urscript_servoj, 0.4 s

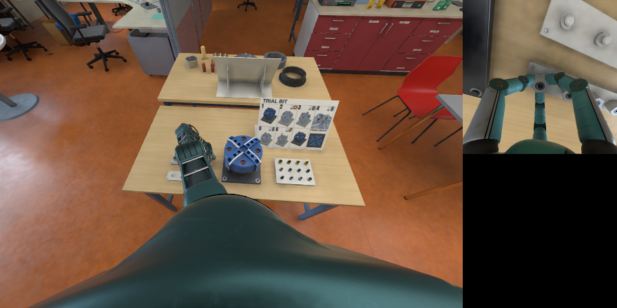R joints -19 54 14 -31 -93 -48, 557 99 36, 0 0 -100, 30 95 0, 23, tips 0 -19 152, 17 10 153, -17 10 152. Torso joints 698. Camera 99 -6 818, 52 -5 -85, -9 -100 0
servoj([-0.3237, 0.9392, 0.2424, -0.5490, -1.6308, -0.8439])
rq_move(215)
set_thumb([0.000, -0.019, 0.152])
set_index([0.017, 0.010, 0.153])
set_middle([-0.017, 0.010, 0.152])
set_torso([0.698])

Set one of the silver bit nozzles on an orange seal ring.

servoj([-0.3240, 0.9323, 0.2593, -0.5496, -1.6411, -0.8490])
rq_move(240)
set_thumb([0.000, -0.010, 0.148])
set_index([0.004, 0.003, 0.146])
set_middle([-0.006, 0.003, 0.146])
set_torso([0.723])
